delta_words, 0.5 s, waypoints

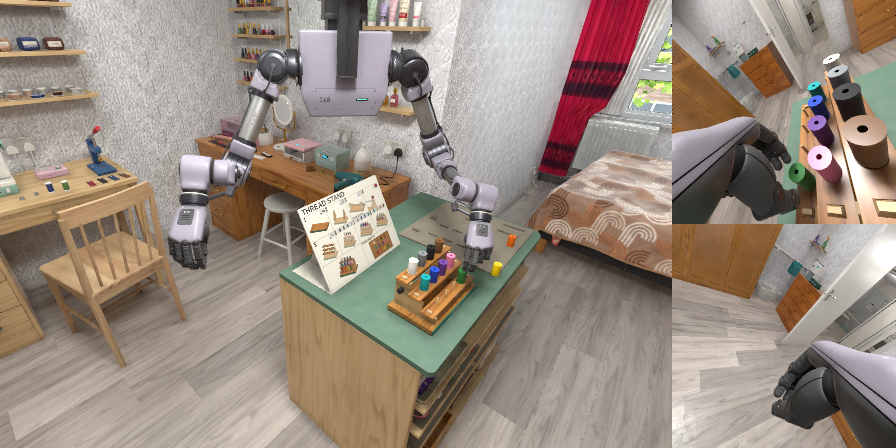R -320 502 687, 0 100 0, -1 0 -100, 3, tips 15 37 125, 21 56 125, 5 55 125, -12 57 122, -30 57 109. L 428 647 895, -3 100 -2, 25 3 97, 33, tips 14 -23 124, 23 -71 125, 5 -71 125, -11 -40 66, -27 -38 60. Base. Camera 1510, 1 49 87, 100 -2 0

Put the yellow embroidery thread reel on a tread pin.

R right 1 away 1 open 1t499501499i500500500m500501501r500500500l500500500 L right 143 down 23 away 90 tipaway 1 cw 12 tipright 2 open 6t501503500i500498500m500497500r500500500l500500500 B500500500
